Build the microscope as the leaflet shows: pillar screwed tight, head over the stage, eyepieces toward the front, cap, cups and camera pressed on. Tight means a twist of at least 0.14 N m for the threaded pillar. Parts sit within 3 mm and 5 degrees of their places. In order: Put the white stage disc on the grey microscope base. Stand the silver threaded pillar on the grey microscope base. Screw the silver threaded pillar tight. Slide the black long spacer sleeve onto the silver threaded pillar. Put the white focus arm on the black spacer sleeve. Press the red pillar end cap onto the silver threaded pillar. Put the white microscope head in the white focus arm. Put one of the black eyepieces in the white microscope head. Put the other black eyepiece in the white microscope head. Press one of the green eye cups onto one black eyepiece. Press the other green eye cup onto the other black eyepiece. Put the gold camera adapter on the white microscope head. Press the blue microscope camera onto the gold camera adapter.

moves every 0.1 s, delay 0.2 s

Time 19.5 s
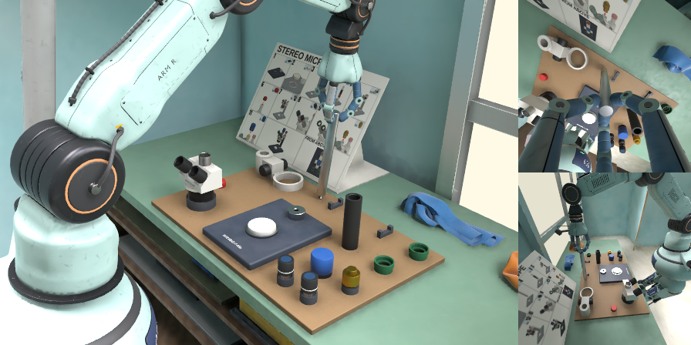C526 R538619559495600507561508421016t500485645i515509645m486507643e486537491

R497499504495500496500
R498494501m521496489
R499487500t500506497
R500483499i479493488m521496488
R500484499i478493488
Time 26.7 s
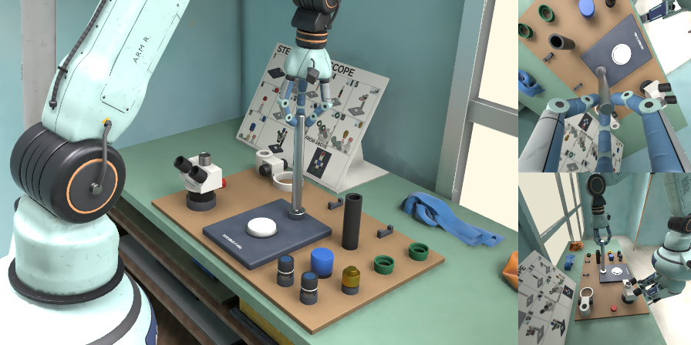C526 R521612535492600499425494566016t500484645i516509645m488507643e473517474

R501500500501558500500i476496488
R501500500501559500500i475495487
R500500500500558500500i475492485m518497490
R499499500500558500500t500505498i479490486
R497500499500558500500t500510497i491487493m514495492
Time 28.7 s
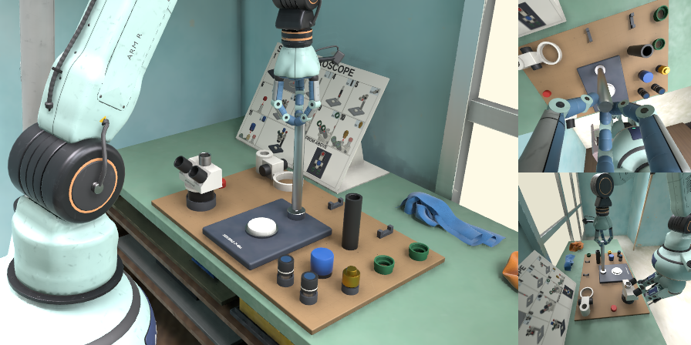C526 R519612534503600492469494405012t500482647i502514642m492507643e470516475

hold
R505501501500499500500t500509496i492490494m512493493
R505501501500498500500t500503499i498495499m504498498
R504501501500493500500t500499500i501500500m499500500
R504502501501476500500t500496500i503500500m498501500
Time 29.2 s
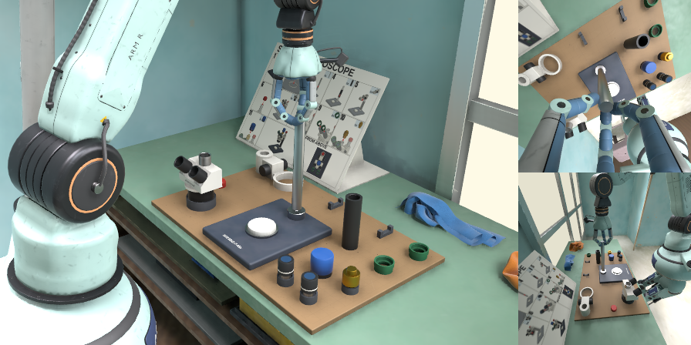C526 R519612535503600493466494406013t500483647i501515642m491508643e470516475

R504503500501458501500t500494500i506501500m497502500
R504502499501448502500t500491500i517502503m490505501
R503502500502445503500t500494500i521502505m487505502
R502502500501444503500i520498504m488505502
R502501500501445502500i510496502m496501501
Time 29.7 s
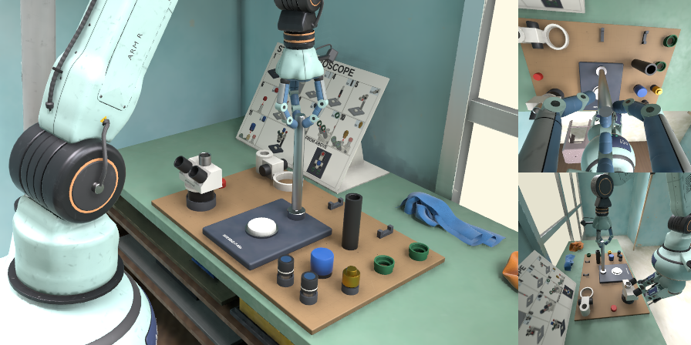C526 R521613535504600498538497407033t500474647i515518644m480513645e470515473

R501501500500445503500i503496501
R501502500499445503500
R501502500499445502500
R500501500500446501500i499499500
R500500500500445500500
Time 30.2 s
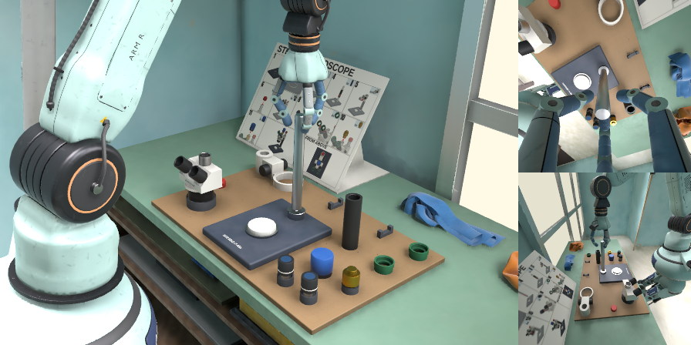C526 R521614535500600500599500486039t500473647i524514647m476514646e471516473

R500500500500445500500m500500501
R500500500500446500500
R500500500500446500500
R500500499500445500500
R500500500500446500500
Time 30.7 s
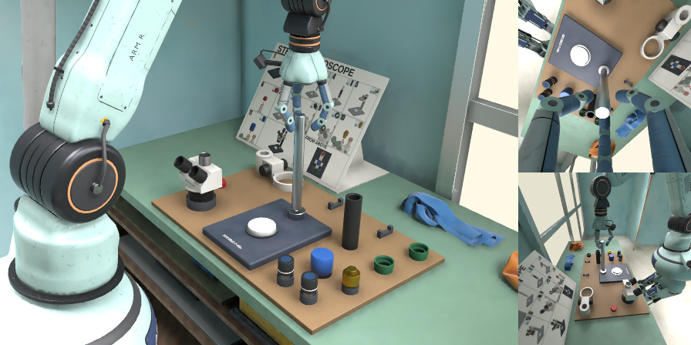C526 R521614535500600500563500578038t500473647i523514647m476514647e471516473

R500500500500446500500
R500500500500446500500
R500500500500445500500
R500500500500446500500
R500500499499445500500
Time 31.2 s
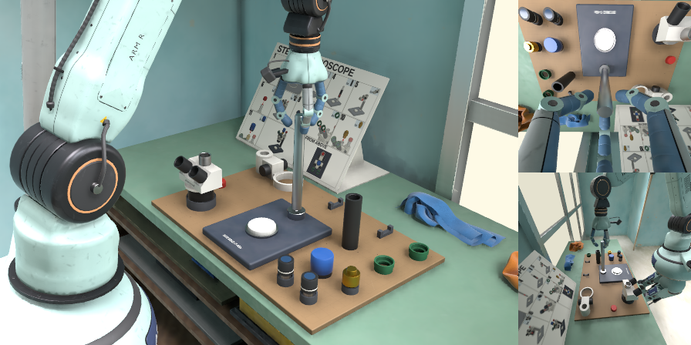C526 R521614535500600500466500594038t500473647i523514647m476514647e471516473

R500500499499445500500
R500500500500445500500
R500500501501445500500
R500500500500446500500
R500500500500446500500t500501500m501499500
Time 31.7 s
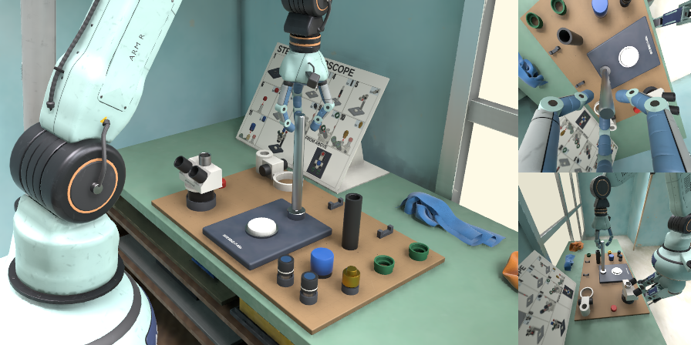C526 R521614535500600500402500519038t500473647i523514647m476514647e471516473

R500500500500446500500t500506498i494497498m507496498
R500500500500450500500t500506500i496498500m505497500
R500500500500470500500t500512500i491494500m510494500
R500500500500492500500i492495501m509495501
R500500500500502500500t500503499i497498499m504498498
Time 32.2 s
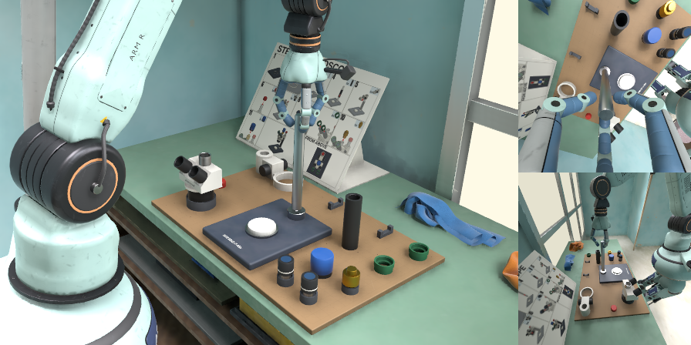C526 R521614535500600500423500437025t500481647i518511646m482510647e471516473

R500500500500504500500t500504497i492496495m510494494
R501501500500504500500t500510493i485492490m516490489
R501500500500508499500t500508495i488494493m513492492
R501499500500527499500i488494493m514492492
R501499500501547500500t500509496i486493492m515491491
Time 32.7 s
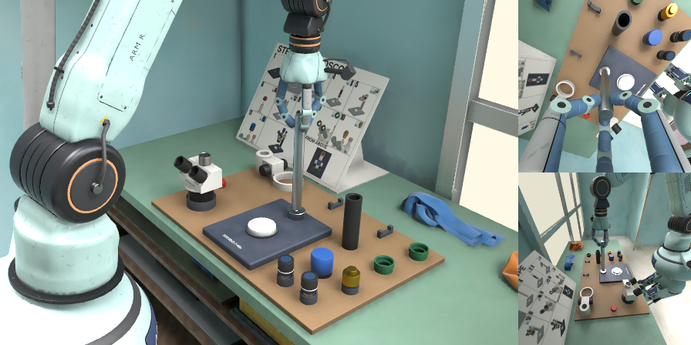C526 R521614535500600499418500443017t500486645i515508645m485509646e471516473

R501499500501556500500t500510495i484493491m517490490
R501498500500559500500t500511494i482492490m517489489
R500498501500559500500m517488489
R501498501500558500500i482493490
R501498501500558500500i481494490m515488490
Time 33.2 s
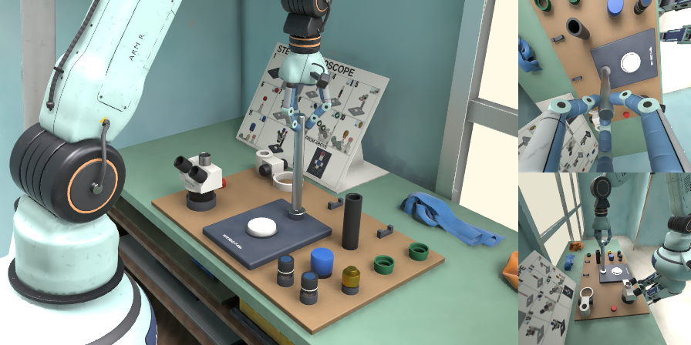C526 R521614534500600500407500538016t500486645i516507645m486509645e471516473

R501499501500558500500
R501499501500559500500
R501499501500559499500
R501499502500559499500
R501498502501559500500
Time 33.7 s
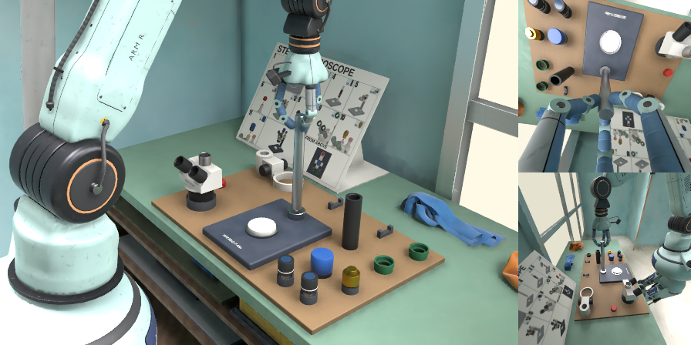C526 R521614534500600499490501600016t500485645i516506645m486508645e471516473

R502499501501559500500i481496490
R502499501500559500500
R502499502500558500500
R502499502500559499500
R502499501500559499500
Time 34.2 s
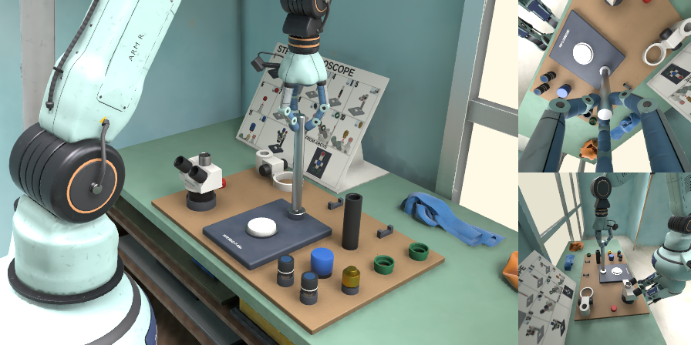C526 R521614534499600500584501555016t500484645i515506645m486507645e471516473

R502499501501559499500
R502499501501559499500
R502499501500559500500
R502499501500559500500
R502499500500559499500
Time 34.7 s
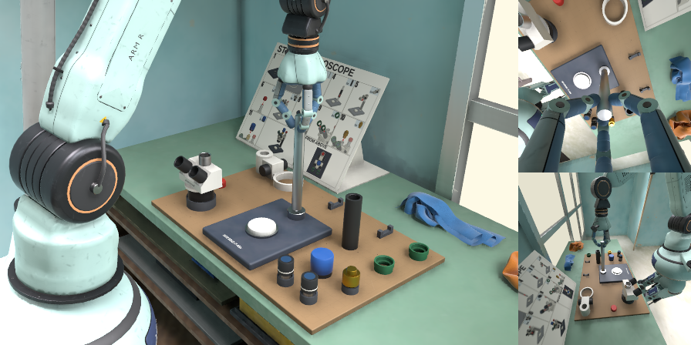C526 R521614535500600500587500450016t500484645i514507645m484506645e471516473

R502499500500559499500i484495492m518492490
R502499500501559500500
R501499500501559500500
R501499500500555499500
R501499500499535499500i484493491
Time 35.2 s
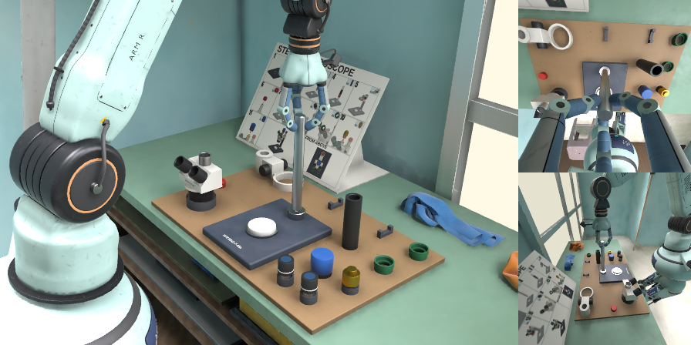C526 R521615535500600500496500400016t500485645i514508645m484507646e471516473

hold
R501499500500502500500
hold
Rt500508496i488494493m514493493
R501499500500498500500t500503499i496498498m505498498
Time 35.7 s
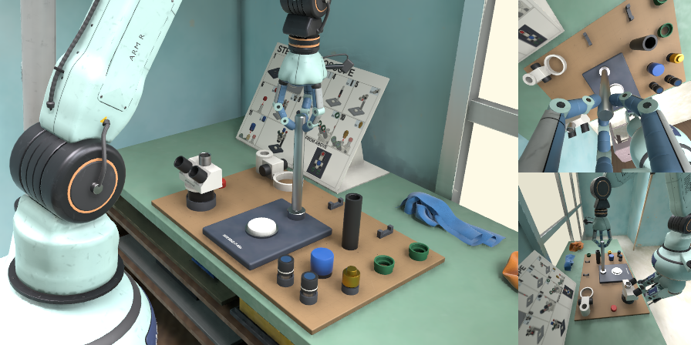C526 R521615535500600500465500406016t500485645i514508645m484507646e471516473

R501499500500493500500t500499500i501501500m499500500
R501499500500475500500t500497500i503502500m498501500
R500499500500456500500t500495500i504502500m497502500
R499499500500445500500t500491501i507503501m495505500
R499500500500442500500t500492501i506503501m495506500
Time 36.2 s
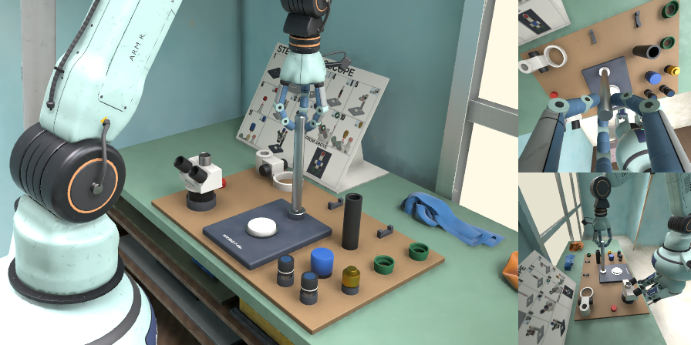C526 R521614535500600500500500400023t500482645i517510645m480509646e471516473

R500500500500442500500m497504500
R500500500500443501500m499501500
R500500500500443501500t500499501i501501501
R500500499500442500500
R500500499500442500500
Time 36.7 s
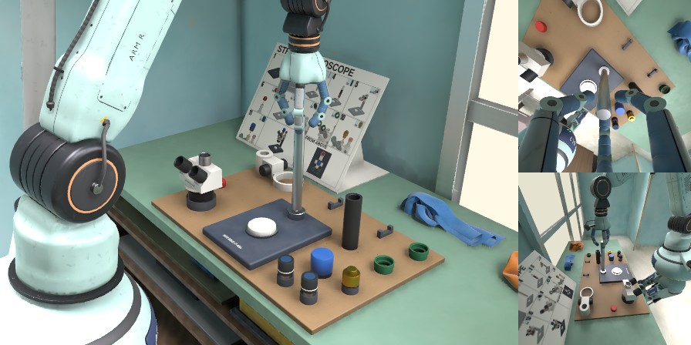C526 R521614535500600500589500454037t500474646i522513646m476513646e471516473

R500500500500442500500
R500500500500442500500
R500500500500442500500
R501500500500442500500
R501500500500443500500
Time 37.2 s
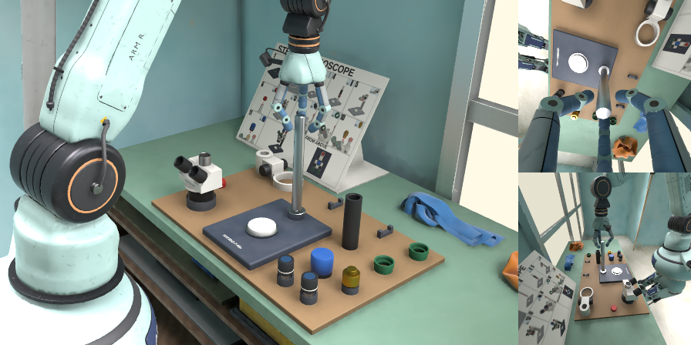C526 R521614534500600500581500559037t500473647i523514647m476513646e471516473

R500500500500442500500
R499500500499442500500
R500500500499442500500
R500500501500442500500
R500501500500442500500
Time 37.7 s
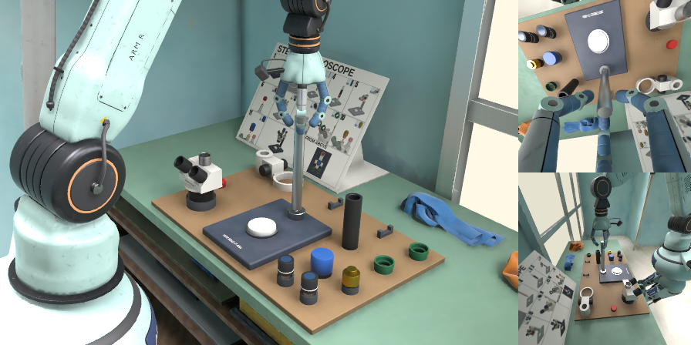C526 R521614534500600500486500599037t500473647i523514647m476513646e471516473

R500500500500442500500
R500500500500441500500
R500500500500442500500
R500500500500443500500
R500500500500443500500t500503500i497498500m503499500
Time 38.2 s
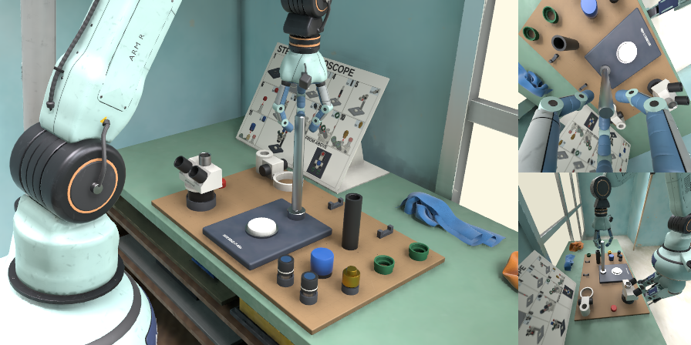C526 R521614535500600500405500532037t500473647i523514647m476513646e471516473

R500500500500442500500t500505499i494496498m505498499
R500500500500446500500t500505500i496497500m503498500
R500500500500468500500t500511500i490494500m509494500
R500500500500491500500m509495501
R500500500500502500500t500505500i495497500m504498500
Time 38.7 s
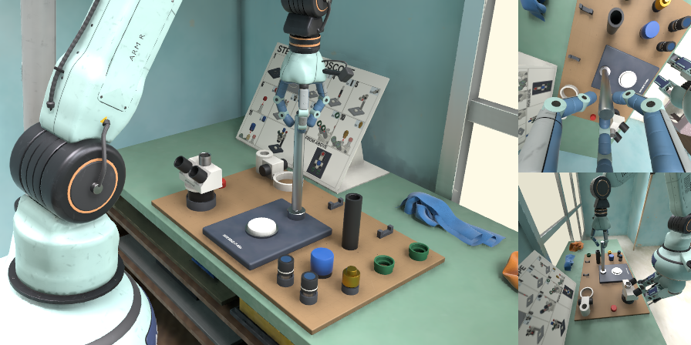C526 R521614535500600500417500444024t500481647i517510647m481510646e471516473

R500500500500504500500t500503498i495497497m504498497
R500501500500505500500t500508495i487493492m511494493
R500500500500508500500t500513493i481490489m517490490
R500499500500526499500t500513493i481491489m517490490
R500499501500546499500t500510495i484493491m514492492
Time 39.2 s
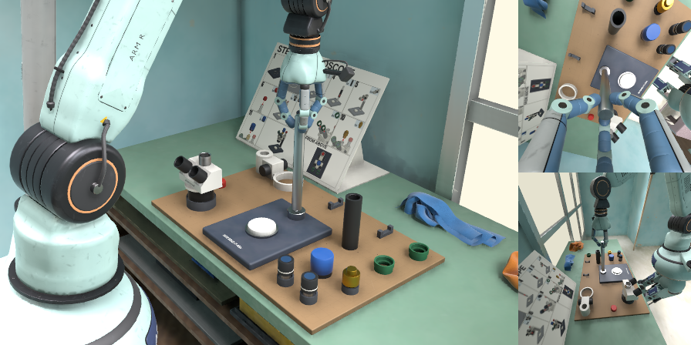C526 R521614534500600500413499451016t500485646i515507647m485509646e471516473

R500499501500555500500t500511495i483492491m515492492
R500499501501557500500t500512494i481491489m516491491
R500499501501558500500t500514493i479490487m518489489
R500499501500557500500i477490487m518489489
R501499501500557500500
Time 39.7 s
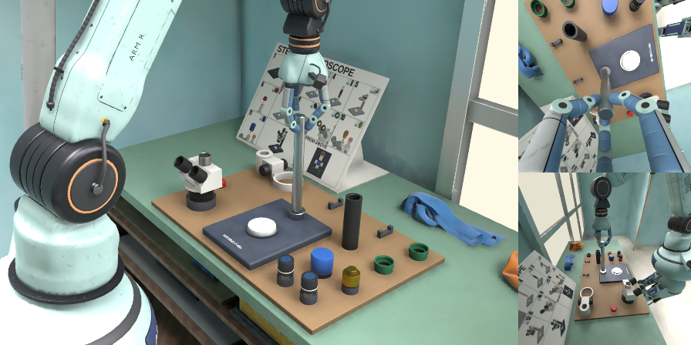C526 R521614534500600500411500545016t500486646i515507647m485508646e471516473

R501499502500557500500t500515492
R501499502500557500500
R501499502500557500500
R501499502501558499500
R502499502501558499500
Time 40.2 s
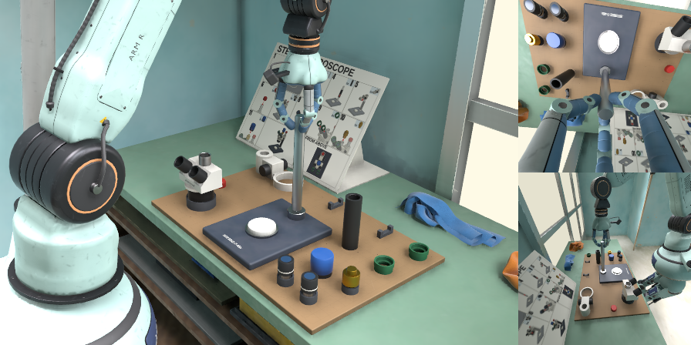C526 R521614534499600499496501600016t500485646i515507647m485508646e471516473

R502499502500557500500
R502499502500557500500
R503500501500557499500
R503499501500557499500i478492487
R503499501501557500500
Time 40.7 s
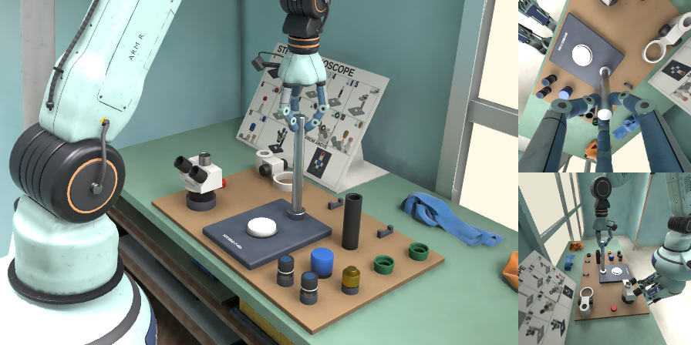C526 R520615534500600499586500550016t500485646i514506647m485507646e471516473

R503500501501557500500
R502500500500557499500
R502500500500558499500
R502499500500558500500
R502499499500557500500
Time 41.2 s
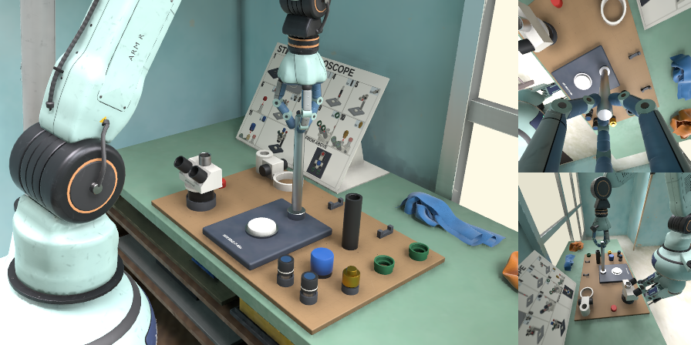C526 R520615535500600500585500447016t500485646i513507646m484507646e471516473

R502500499500556500500
R501499500500557500500i480491488m521492489
R501499500500558500500
R501499500500554499500
R500499499500533499500
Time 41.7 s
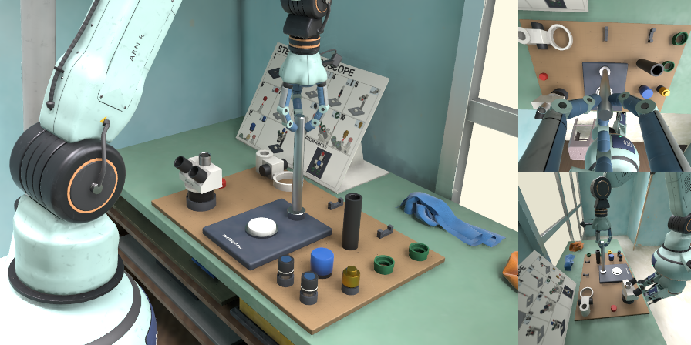C526 R521615535500600500494500400016t500486646i513508646m484507646e471516473

R500499500500512500500
Rt500512494i483491490m518493491
Rt500510495i486492492m515495492
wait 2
R500499499
hold
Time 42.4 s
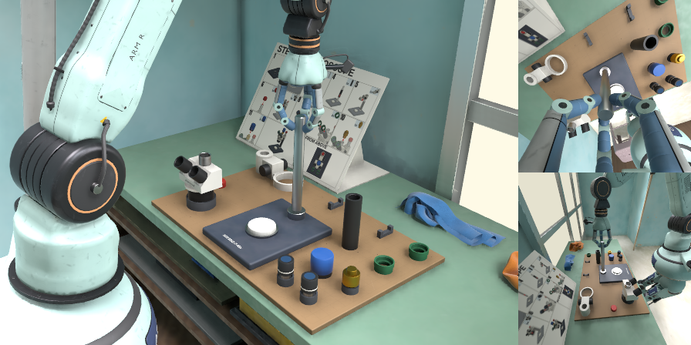C526 R521615535500600500465500406016t500486646i514508647m484508646e471516473

hold
R500498499500498500500t500505498i492496497m508497497
R500498499500493500500t500501500i499500500m501500500
R500499500500475500500t500498500i502501500m498501500
R500500500500456500500t500496499i504502499m497503499
R500500500500446500500t500490499i509505499m493506499
R500500500500444500500t500489500i508504500m492506500
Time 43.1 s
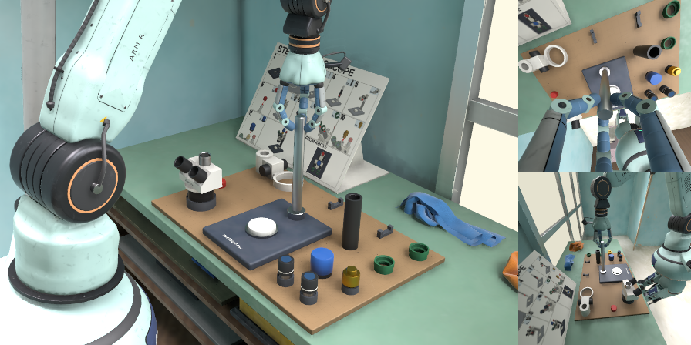C526 R521614535500600500502500400021t500483646i515510647m481509646e471516473

R500500500500442500500t500493501m497503501
R500500500500442500500
R500500500500442500500
R500500500500442500500
R500501500500442500500
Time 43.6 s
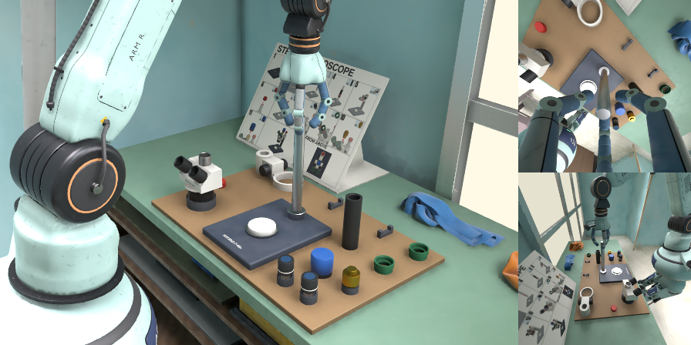C526 R521614535500600500589500454038t500473647i523513647m476514647e471516473

R500500500500442500500
R500500500500442500500
R500500500500442500500
R500500500499443500500
R500500500499442500500
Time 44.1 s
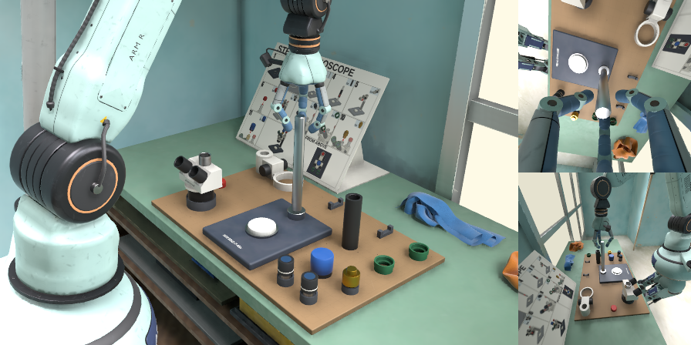C526 R521614535500600500581500558038t500473647i523513647m476514647e471516473

R500500500500442500500
R500500500500442500500
R500500500500442500500
R500500500500442500500
R500500500500443500500
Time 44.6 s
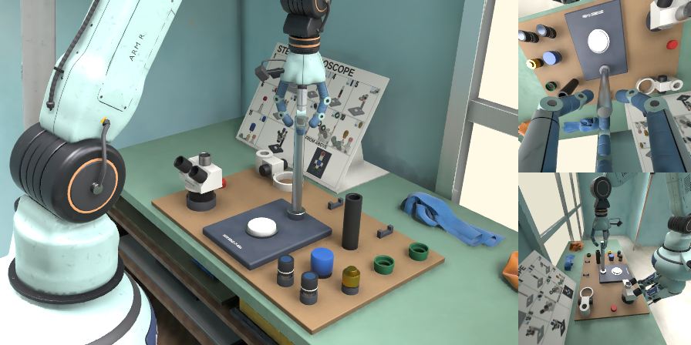C526 R521614535500600500486500599038t500473647i523514647m476514647e471516473

R500500500500443500500
R500500500500442500500
R500500500500442500500
R500500500500442500500
R501500500500442500500t500501500i499500500m501499500
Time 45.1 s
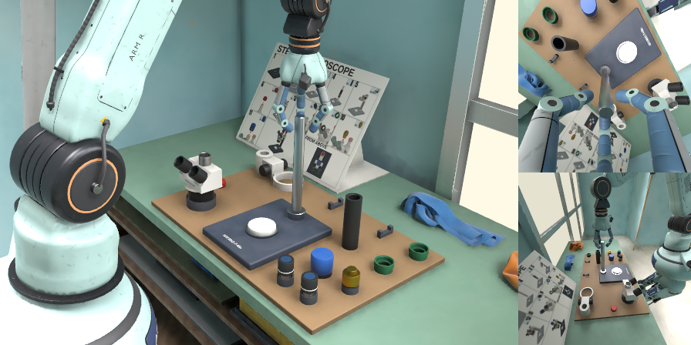C526 R521614535500600500406500533038t500473647i523514647m476514647e471516473

R501500500500443500500t500505498i494497498m506496498
R500500500500447500500t500505500i496497500m504498500
R500500500500468499500t500511500i491494500m510495500
Rt500510501i491495501m509495501
R500500500500502500500t500502499i496498498m504498498
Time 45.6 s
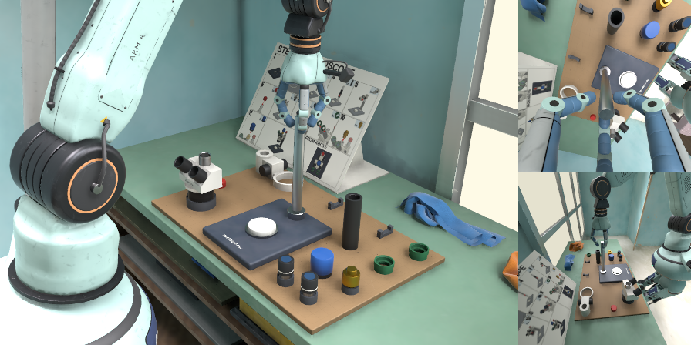C526 R521614535500600500417500444026t500479646i518510646m482511647e471516473

R500500500500505500500t500504496i491495494m509495494
R500500500500504500500t500509493i484491489m517491489
R500499500500508500500t500511494i482490489m519489488
R501498500500526500500m518490489
R501498500500546500500t500504498i488496494m512493494
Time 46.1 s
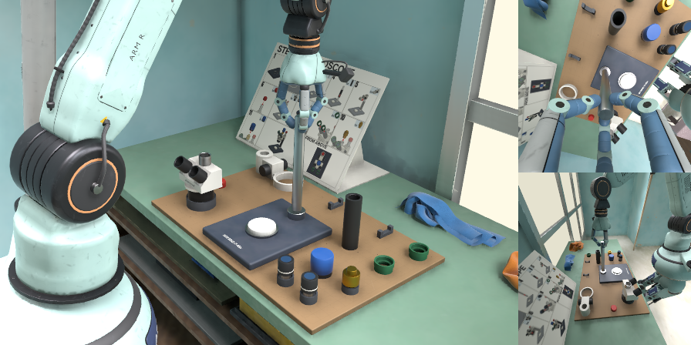C526 R521615535500600500413500451016t500486644i515507645m485509646e471516473

R500498500500556500500t500505498i487496493m512492493
R500498501500557500500t500507497i484494492m514491492
R500499501500558500500t500509496i482493490m516490490
R500499501500558500500t500510495i481493489
R500498501500557499500m516490490
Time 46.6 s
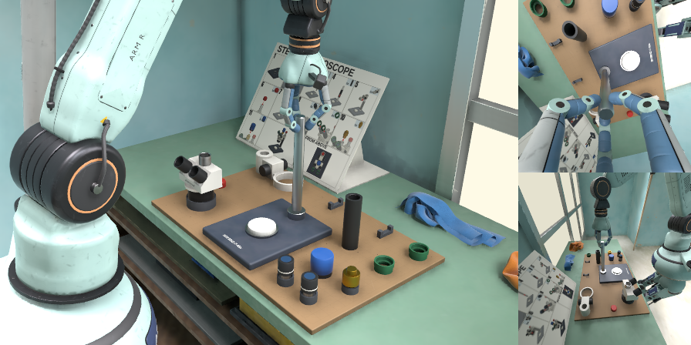C526 R521615534500600500411500545016t500485644i516506645m486509645e471516473

R500499501500557499500
R500499502501558500500i480494489
R501499502501558500500i480495490
R501499502500557500500
R501499502500557500500
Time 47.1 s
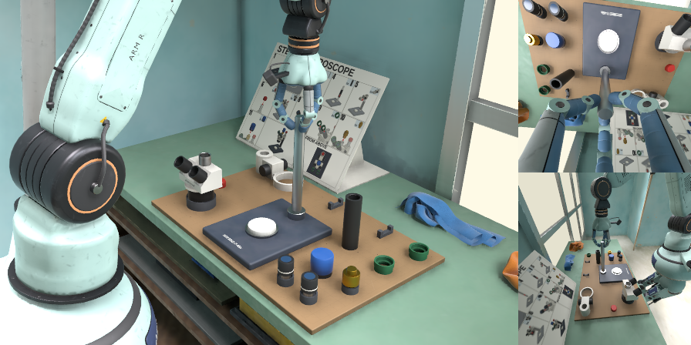C526 R521615534500600500497500600016t500485644i516506645m486508645e471516473

R502499502501557500500
R502499501501557499500
R502499502500558499500
R502499502500557500500
R502499501501558500500
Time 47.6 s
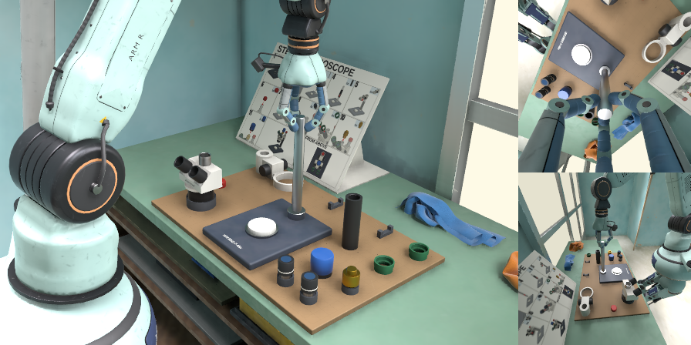C526 R520615534500600500586500551016t500484645i515506645m485507645e471516473

R502499501501557499500i482497490
R502499501500558499500
R502499501500558500500
R502499500500558500500
R502499500500557500500
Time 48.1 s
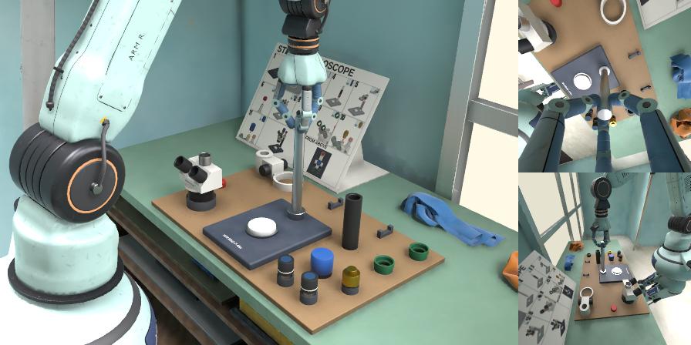C526 R521615535500600500585500448016t500485644i514507645m484507645e471516473

R502499500500557499500i484494491
R501499500500557499500
R501499499500557499500m519493490
R501499499500554500500
R501499500500533500500
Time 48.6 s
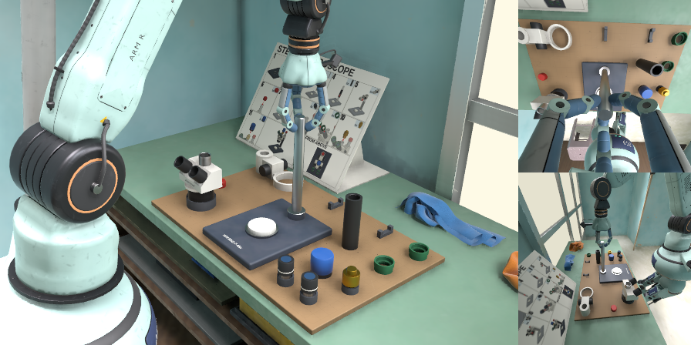C526 R521615535500600500495500400016t500485644i514507645m484507646e471516473

R501499500500512500500
hold
hold
R500499499500498500500t500507496i487495493m515494492
R500499499500493500500t500502499i495498498m505498498
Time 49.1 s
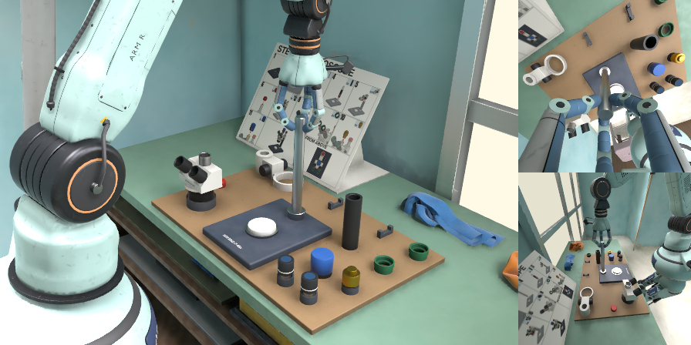C526 R521615535500600500465500406016t500486644i514507645m484508646e471516473

R501499499500476500500t500499500i501500500m499501500
R501499500500459500500t500497500i503501500m498502500
R500500500500451500500t500496500i505502500m497503500
R499500500500448500500t500491501i507504501m495505500
R499500500500447500500i506504501
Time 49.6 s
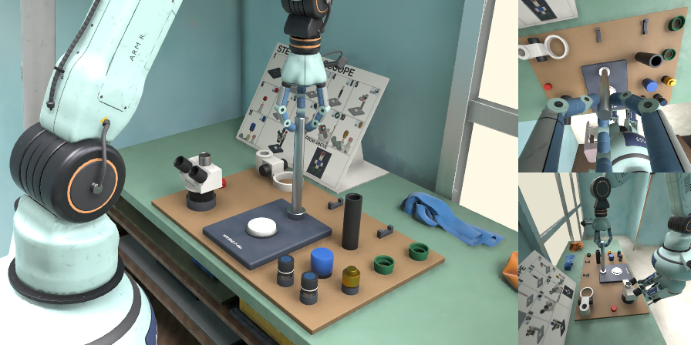C526 R521615535500600500517500402023t500482645i517509645m481509646e471516473

R500500500500447500500t500495501i504503501
R500500500500447500500t500498501
R500500500500447500500
R500500500500447500500i501501500
R500500500500447500500t500499500
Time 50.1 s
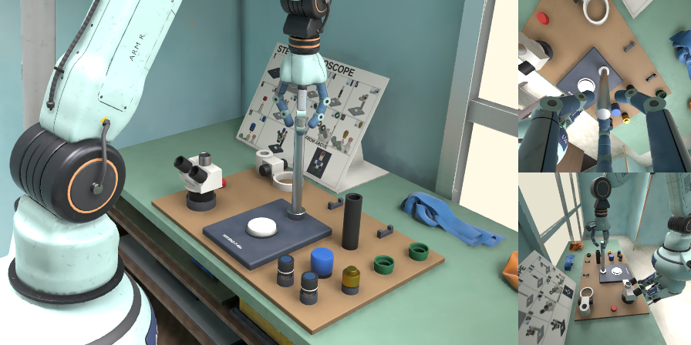C526 R521615535500600500592500462037t500474646i522513646m476513646e471516473

R500500500500447500500
R500500500500447500500
R500500500500447500500
R500500500500447500500
R500500500500447500500
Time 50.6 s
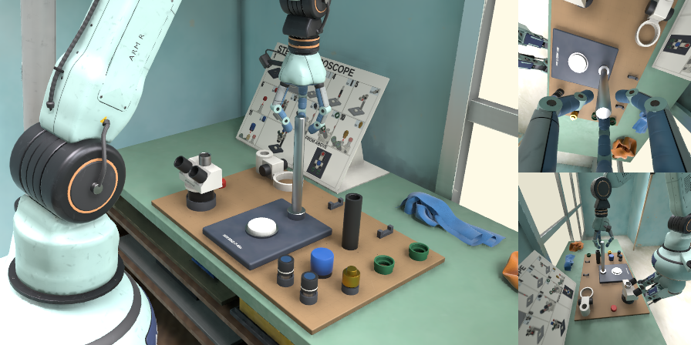C526 R521615534500600500582499558038t500473646i523513646m476513646e471516473

R500500500499447500500
R500500500499448500500
R500500500500448500500
R500500500500447500500
R500499500500446500500t500504500i497498500m503499500
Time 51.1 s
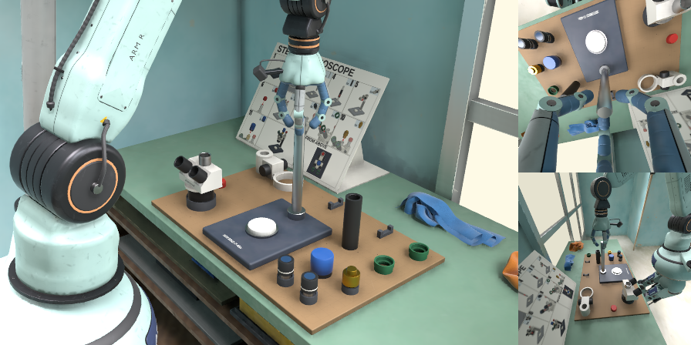C526 R521615534500600500496500600038t500473646i523513646m476513646e471516473

R500500500500447500500t500507498i491495497m509496497
R500500500500451500500t500503500i497498500m503499500
R500500500499470500500t500510501i491495501m509495501
R500500501500492500500
R500500501500502500500t500503499i495497498m505497498
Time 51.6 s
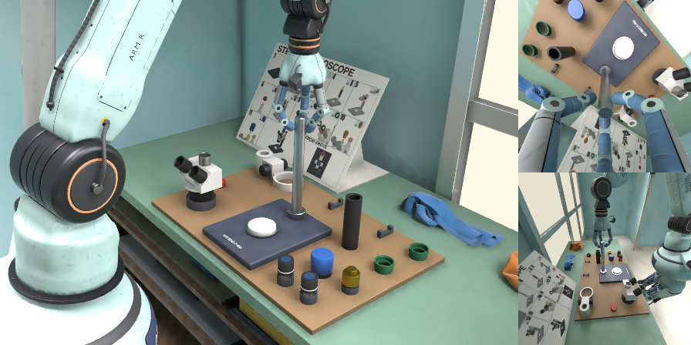C526 R521615534500600500422500562025t500479646i518510646m482511646e471516473

R501500500500505500500t500510492i483491488m515491489
R501501500500505500500t500519487i473485479m523486481
R501499500500507500500t500516490i476487483m520488485
R501498500500524500500t500518489i473486480m523487483
R501499500500542499500t500521487i470484477m526485480
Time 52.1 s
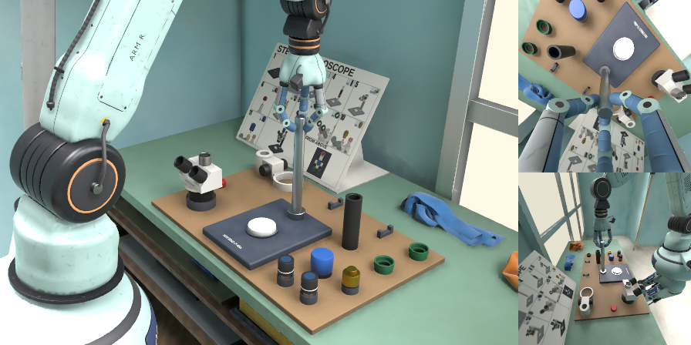C526 R521615535500600500427500568015t500484644i515508645m487507644e471516473

R501498500500550499500t500522486i468484475m527484478
R500498500500552500500
R500498500501552500500
R500498500500552500500
R501498501500552500500
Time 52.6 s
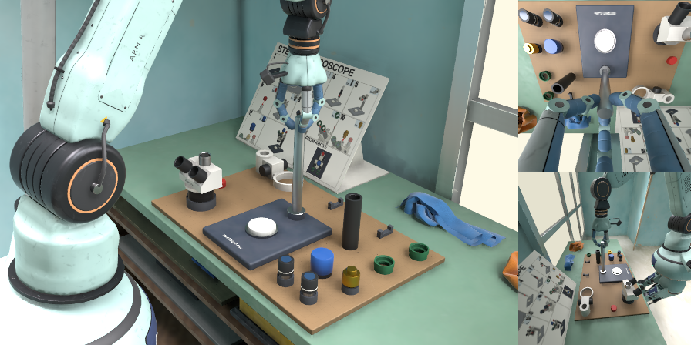C526 R521615534500600500506500600015t500485644i515507645m488507644e471516473

R501498501500551500500
R500498501500551499500
R500498501500551499500
R501498501501551500500
R501498501501550500500
